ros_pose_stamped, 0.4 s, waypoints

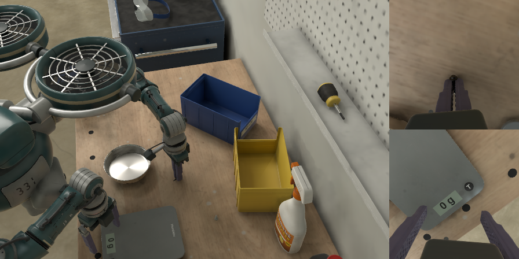R 292 45 88, 0 0 -100, 0 -100 0, 80. L 313 347 22, 1 1 -100, 93 -38 1, 3. Camera 784 -260 1031, -38 58 -72, 84 54 -2
right_pose: {position: {x: 0.2918, y: 0.0450, z: 0.0880}, orientation: {x: 1.000, y: 0.000, z: 0.000, w: 0.000}}
right_gripper: {position: 0.0800}
left_pose: {position: {x: 0.3132, y: 0.3471, z: 0.0219}, orientation: {x: -0.830, y: -0.557, z: -0.008, w: 0.000}}
left_gripper: {position: 0.0034}

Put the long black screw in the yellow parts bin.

right_pose: {position: {x: 0.2918, y: 0.0450, z: 0.0882}, orientation: {x: 1.000, y: 0.000, z: 0.000, w: 0.000}}
left_pose: {position: {x: 0.3267, y: 0.3577, z: 0.0785}, orientation: {x: -0.854, y: -0.517, z: -0.058, w: 0.017}}
left_gripper: {position: 0.0000}
